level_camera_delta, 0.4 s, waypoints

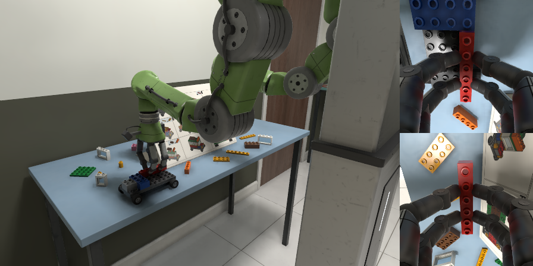R 85 313 992, 0 100 0, -70 0 72, 9, tips 18 -13 145, 18 13 146, -18 13 145, -18 -13 145. L -149 353 734, 1 100 -3, -67 3 74, 9, tips 18 12 145, 18 -13 146, -18 -13 145, -18 13 145. Base. Camera 413, 0 31 95, 100 0 0

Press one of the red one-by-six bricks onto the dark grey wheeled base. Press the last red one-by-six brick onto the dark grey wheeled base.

R500500500500500500491t500520490i500472485m500473486r500526487 L500502500500500500491t500479489i500529484m500527485r500474487 B500500500
